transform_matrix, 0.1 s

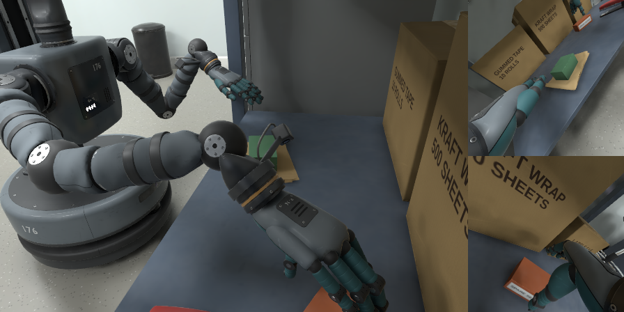R 690 -333 331, 22 -10 -97, 89 -38 24, 96, tips 15 -12 123, 21 105 125, 4 106 125, -13 107 122, -28 105 102. L 369 274 305, 19 -9 -98, -89 40 -21, 30, tips 55 -104 74, 27 -144 97, 4 -154 102, -18 -145 97, -40 -122 85. Camera 674 -609 681, -29 81 -51, 95 29 -7
right matrix: 0.389 0.894 0.224 0.690 0.921 -0.377 -0.096 -0.333 -0.002 0.243 -0.970 0.331; gripper: 0.096; thumb: 0.015 -0.012 0.123; index: 0.021 0.105 0.125; middle: 0.004 0.106 0.125; ring: -0.013 0.107 0.122; little: -0.028 0.105 0.102
left matrix: -0.408 -0.893 0.189 0.369 -0.913 0.399 -0.085 0.274 0.000 -0.208 -0.978 0.305; gripper: 0.030; thumb: 0.055 -0.104 0.074; index: 0.027 -0.144 0.097; middle: 0.004 -0.154 0.102; ring: -0.018 -0.145 0.097; little: -0.040 -0.122 0.085

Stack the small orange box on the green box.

right matrix: 0.393 0.893 0.219 0.691 0.920 -0.381 -0.095 -0.334 -0.002 0.239 -0.971 0.324; thumb: 0.015 -0.013 0.123; index: 0.021 0.106 0.124; little: -0.028 0.104 0.102
left matrix: -0.408 -0.893 0.189 0.369 -0.913 0.399 -0.085 0.275 0.001 -0.207 -0.978 0.305; thumb: 0.056 -0.104 0.074; little: -0.040 -0.123 0.085
